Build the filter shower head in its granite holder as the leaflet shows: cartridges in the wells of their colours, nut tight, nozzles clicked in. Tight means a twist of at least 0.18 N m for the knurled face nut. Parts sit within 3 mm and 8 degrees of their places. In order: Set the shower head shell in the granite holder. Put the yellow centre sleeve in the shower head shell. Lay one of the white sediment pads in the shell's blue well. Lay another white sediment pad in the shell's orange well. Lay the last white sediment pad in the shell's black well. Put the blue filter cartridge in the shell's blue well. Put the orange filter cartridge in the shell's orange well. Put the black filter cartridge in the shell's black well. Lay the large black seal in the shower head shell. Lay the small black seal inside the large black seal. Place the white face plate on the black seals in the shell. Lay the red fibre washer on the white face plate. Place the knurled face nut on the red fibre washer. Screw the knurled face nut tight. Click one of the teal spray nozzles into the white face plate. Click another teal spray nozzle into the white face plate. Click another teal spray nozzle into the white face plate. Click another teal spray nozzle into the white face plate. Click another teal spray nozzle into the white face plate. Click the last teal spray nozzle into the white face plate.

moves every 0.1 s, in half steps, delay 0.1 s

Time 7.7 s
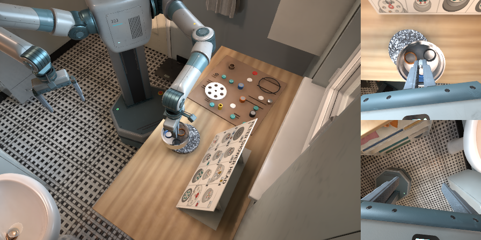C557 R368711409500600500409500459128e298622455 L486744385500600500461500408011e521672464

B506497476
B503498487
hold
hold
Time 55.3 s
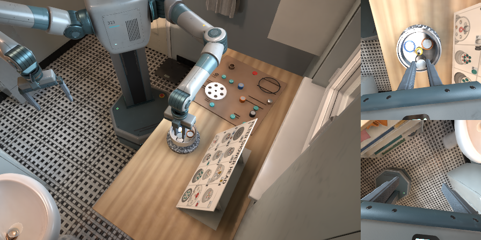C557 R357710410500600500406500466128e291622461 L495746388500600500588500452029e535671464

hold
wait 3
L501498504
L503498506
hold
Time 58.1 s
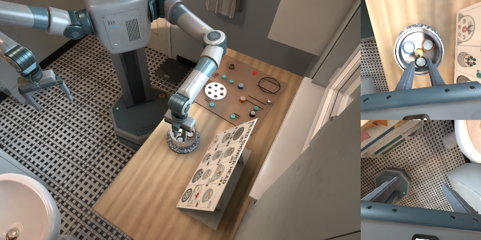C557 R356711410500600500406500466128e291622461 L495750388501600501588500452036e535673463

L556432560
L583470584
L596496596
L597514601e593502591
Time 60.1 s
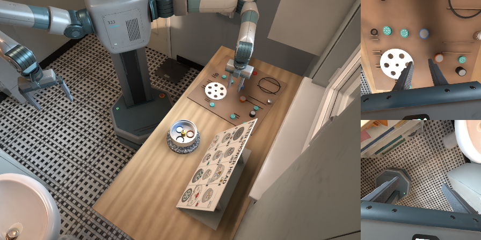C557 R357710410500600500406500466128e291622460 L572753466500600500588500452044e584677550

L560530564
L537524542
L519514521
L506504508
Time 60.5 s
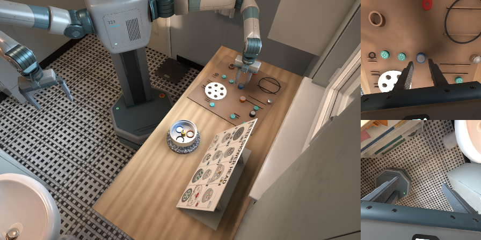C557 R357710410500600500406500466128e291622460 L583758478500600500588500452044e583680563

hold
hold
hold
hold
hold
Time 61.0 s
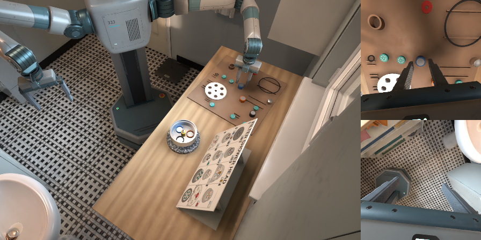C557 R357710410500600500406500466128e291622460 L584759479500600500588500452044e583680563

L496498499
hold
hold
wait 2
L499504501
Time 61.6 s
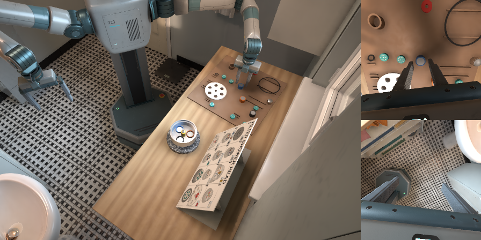C557 R357710410500600500406500466128e291622460 L584759479500600500588500452044e583680563

L497512503
L497520503
Re503500497 L497524503e500498494
L499520501
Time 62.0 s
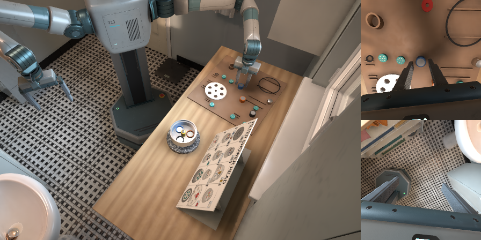C557 R357710410500600500406500466128e291622460 L584762479500600500588500452044e583681563

L500514500
hold
L499502501
hold
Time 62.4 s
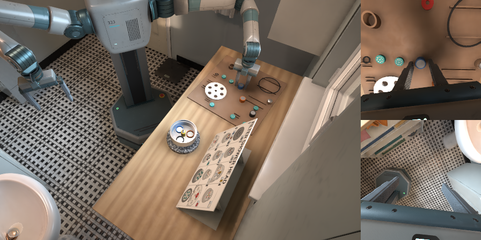C557 R357710410500600500406500466128e291622460 L584764479500600500588500452044e583681562

L497498503500498500477
hold
L499498501
hold
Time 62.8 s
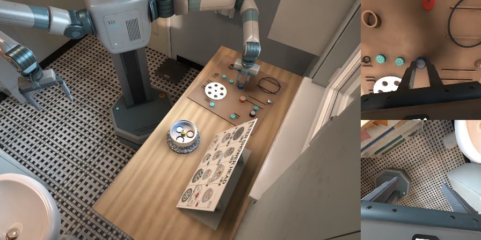C557 R357710410500600500406500466128e291622460 L584765479500600500588500453030e583681562

L499496501
L496484499
L491468494
L483454486
L474446478
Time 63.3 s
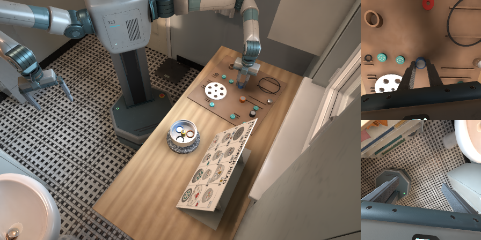C557 R357710410500600500406500466128e291622460 L583761478500600500588500453030e583680562

L473448476
L476454479
L484470487
hold
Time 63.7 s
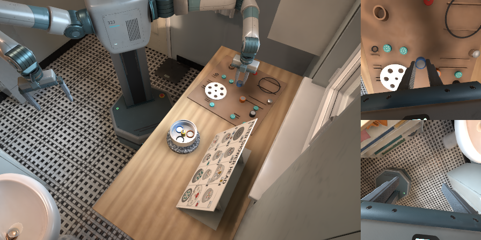C557 R357710410500600500406500466128e291622460 L579753474500600500588500453030e584678559

hold
hold
L481496487499494499500
L464492471499488499500
L440488450500480500500
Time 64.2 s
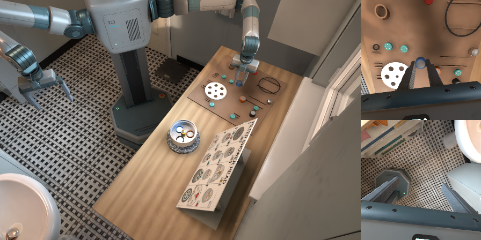C557 R357710410500600500406500466128e291622460 L578752473500600500589500454030e584678558

L423486436500474500500e498484419
L410484426500470500500e495480408
L404484423499468501500e489478400
L403484422499466501500
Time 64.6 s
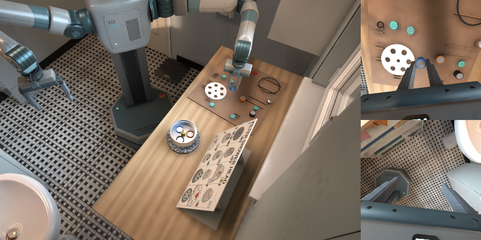C557 R357710410500600500406500466128e291622460 L566750462500600500595500467030e583675545

L401482421499466501500
L401480421500466500500
L401482421500466500500
L401484421500466500500e462480390
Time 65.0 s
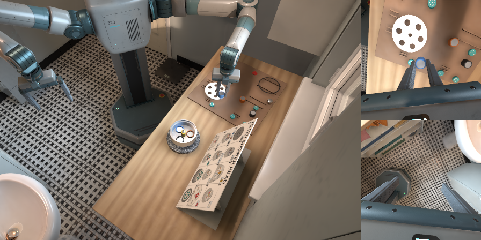C557 R357710410500600500406500466128e291622460 L548747448500600500599500488030e580672526

L403484419497466500500
L404482421497466500500
L404484421497466500500
L403484422499466501500
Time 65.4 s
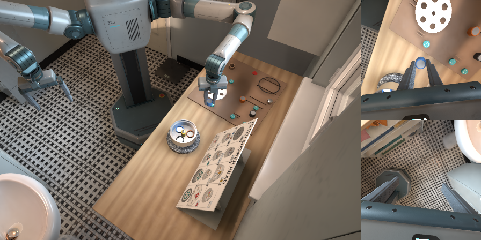C557 R357710410500600500406500466128e291622460 L531745433500600500600500509030e573669507

L403484422500466500500e432486398
L404484421500466500500e425484399
L404484421499466499500
L407488423497468500500
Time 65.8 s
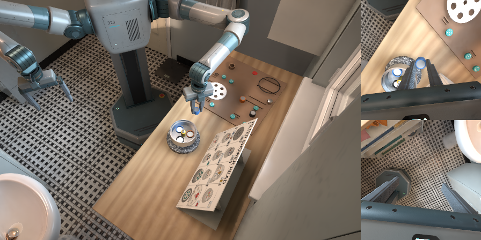C557 R357710410500600500406500466128e291622460 L514742419500600501595500530030e561666489

L413492429497470500500
L430504443499474501500
L450512460499480501500
L473516479
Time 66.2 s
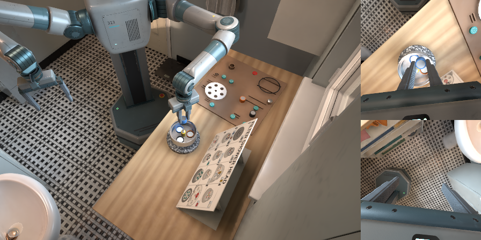C557 R356711410500600500406500466128e291622461 L498741405500600501588499548030e547666474

L490512493
hold
L500500503
hold
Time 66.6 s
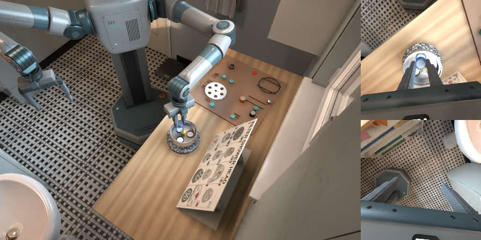C557 R356710410500600500406500466128e291622461 L495744402500600500585500552030e544667471

L500498503500498500500
hold
hold
L503512503
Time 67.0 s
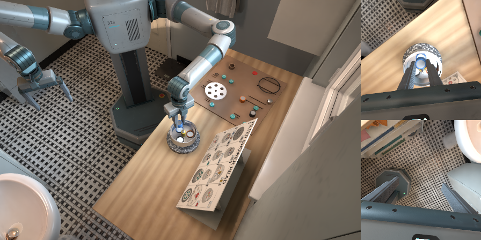C557 R356710410500600500406500466128e291622461 L494744402500600500585500553030e544667471

L503526503499500499500
L503540503
L503544503
L501540504
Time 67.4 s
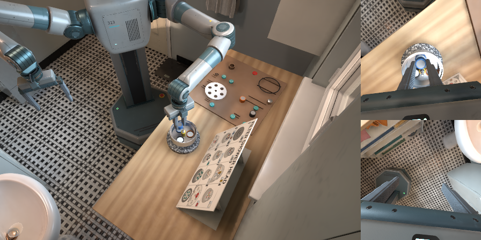C557 R356710410500600500406500466128e291622461 L495749402500600500585500553030e544669471

L501530504
L500516503
hold
hold
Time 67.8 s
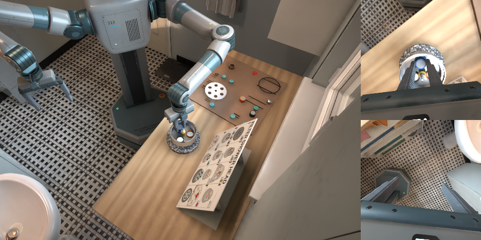C557 R356710410500600500406500466128e291622461 L495754402500600500585500553030e545673470

hold
L503502503501500501514
L503502503500500500507
hold
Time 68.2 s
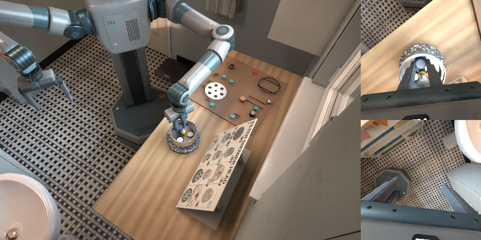C557 R356710410500600500406500466128e291622460 L495754402500600500585500553043e545673470

L500498503500500500500
L500492503
L500472503
L503448503
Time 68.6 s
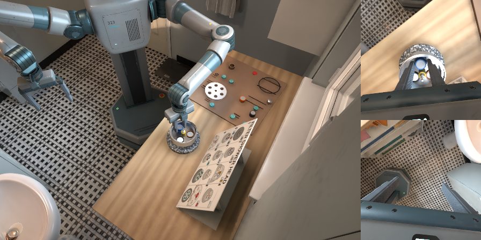C557 R356710410500600500406500466128e291622461 L495754402500600500585500553037e545673470

L514422511
L534412522e522450527
L566434542500498500500e546458550
L593466557500496500500e563482564
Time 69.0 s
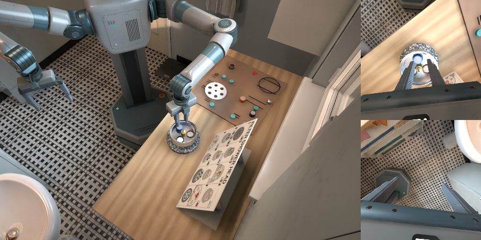C557 R356711410500600500406500466128e291622461 L498741404500600500585500553037e547667473

L610498568500494500500e576502580
L614514572501494501500
L614524572501494501500
L613526571500494500507
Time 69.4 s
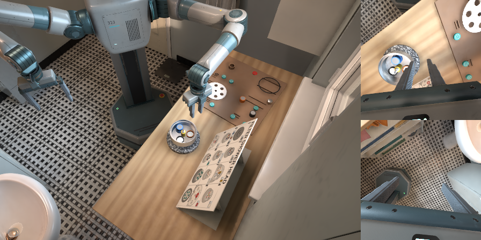C557 R357710410500600500406500466128e291622461 L517740416500600500583500556037e559664487

L611526569501492499500
L613524571501492499500
L613524571501492499500
L614526569500492500500e542514589
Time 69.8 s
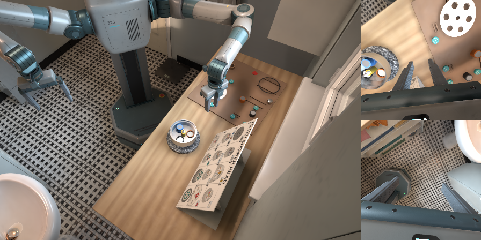C557 R357710410500600500406500466128e291622461 L537745428500600500580500559044e571669503

L613526571500490500500
L611526569500492500500
L613524571500492500500
L611526569500494500500
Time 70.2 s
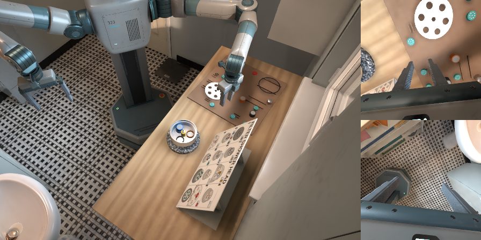C557 R357710410500600500406500466128e291622460 L558750440500600500577500563044e578672521

L608528567501494499500
L600530564501494499500
L583532553
L560530539
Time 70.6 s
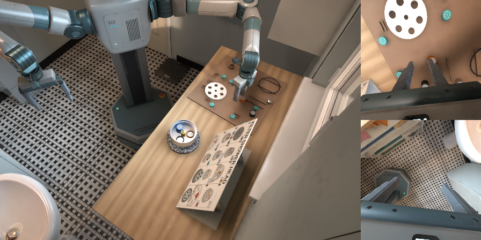C557 R357710410500600500406500466128e291622460 L577755452500600500575500566044e582676535

L534520522
hold
hold
hold
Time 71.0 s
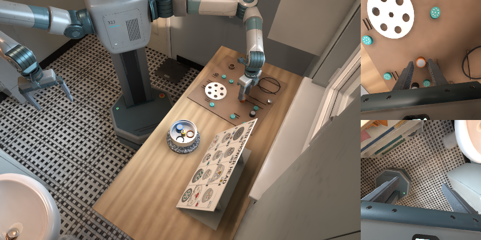C557 R357710410500600500406500466128e291622460 L583759455500600500575500567044e583678540

hold
L499506501
L499514501500498500500e499498493
L499522501
L497522500
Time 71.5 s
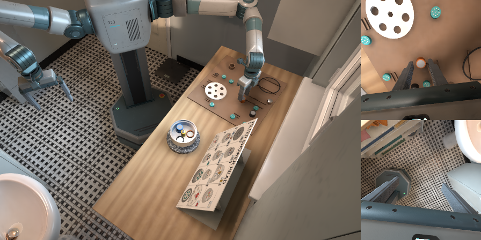C557 R357710410500600500406500466128e291622460 L583761456500600500574500567044e583678539

L499520501
L499514501
L499508501
hold
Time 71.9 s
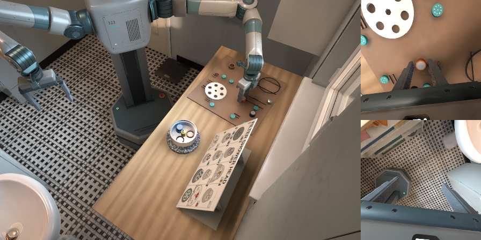C557 R357710410500600500406500466128e291622460 L583764456500600500574500567044e583679539

L499500501
hold
L499498501500500500477
hold
hold
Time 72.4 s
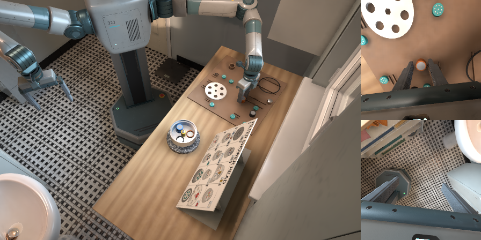C557 R357710410500600500406500466128e291622460 L583765455500600500574500567040e583679539

hold
L497490500
L493476499
L486460492
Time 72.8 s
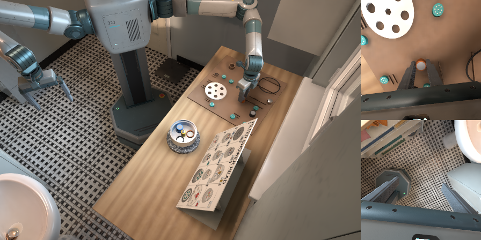C557 R357710410500600500406500466128e291622460 L582764455500600500574500567030e583679539

L476448485
L470446482
L470450482
L479464488
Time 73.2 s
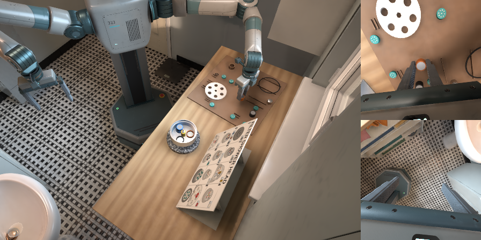C557 R357710410500600500406500466128e291622460 L578756453500600500574500567030e582676537

L489478492
hold
L499496501
hold
hold
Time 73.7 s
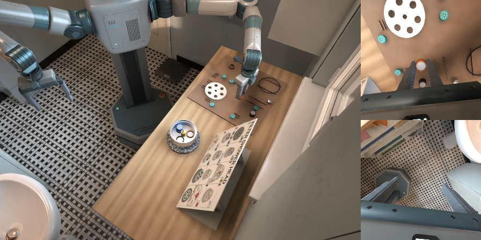C557 R357710410500600500406500466128e291622460 L577752451500600500574500567030e582675535

L481496487500494500500
L460492472500486500500
L436486451500478500500e487488439
L419482437499472499500e481480425
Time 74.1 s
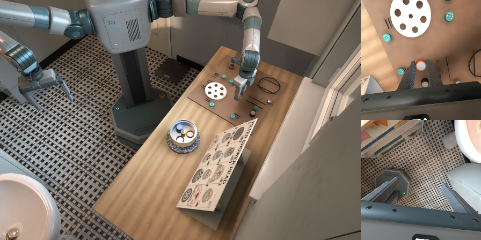C557 R357710410500600500406500466128e291622461 L573752448500600500570500571030e582675533

L406480428499468499500
L400480425500466500500
L399478423499466501500
L399478423499466501500
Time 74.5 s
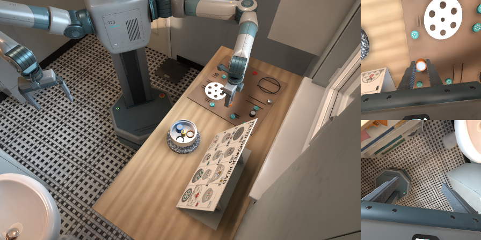C557 R357710410500600500406500466128e291622460 L556749435500600501555499584030e578671519

L399480423499466501500
L399480423500464500500e445480399
L399480423500464500500
L400478422499464499500
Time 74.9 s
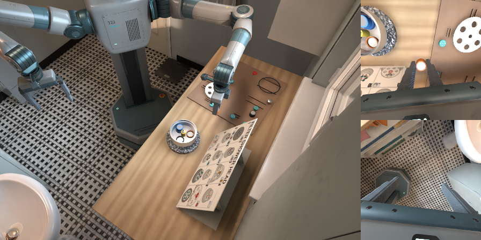C557 R357710410500600500406500466128e291622460 L538745421500600501535499594030e570669502

L399478423497466500500
L401480423497466500500
L404484426499466501500
L409490430500468500500
